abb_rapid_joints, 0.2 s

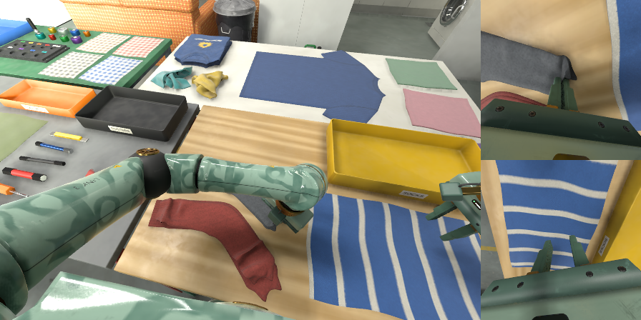R joints 73 81 -79 124 111 -99 -35, 353 -375 981, 0 0 -100, 95 31 0, 33. L joints 62 1 -89 91 92 -119 92, 360 -47 865, 8 10 -99, -60 -79 -13, 3. Torso joints 376. Base. Head 10 52. Camera 127 13 1406, 61 11 -79, 17 -99 0
T_ROB_R: MoveAbsJ [72.7,81.5,-79.1,123.8,111.2,-99.0,-35.1], vmax, fine, tool0;
T_ROB_R: g_MoveTo 33.0;
T_ROB_L: MoveAbsJ [61.5,1.4,-88.5,91.1,91.9,-119.1,91.8], vmax, fine, tool0;
T_ROB_L: g_MoveTo 3.1;
Set_torso [375.8];
Set_base [0.0,0.0,0.0];
Set_head [9.9,52.0];

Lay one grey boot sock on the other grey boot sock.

T_ROB_R: MoveAbsJ [72.8,81.4,-79.1,123.7,111.2,-99.1,-35.0], vmax, fine, tool0;
T_ROB_L: MoveAbsJ [61.3,2.2,-87.8,91.2,92.1,-118.4,90.5], vmax, fine, tool0;
T_ROB_L: g_MoveTo 5.4;
Set_base [0.2,0.0,0.0];
